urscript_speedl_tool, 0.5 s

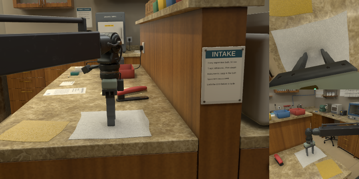R -87 293 884, -1 100 0, -5 0 100, 56. Camera 1207, -1 21 98, 100 3 0

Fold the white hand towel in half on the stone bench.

speedl(in_tool([0.005, -0.062, 0.000, 0.00, 0.00, -0.02]), a=5)
rq_move(125)
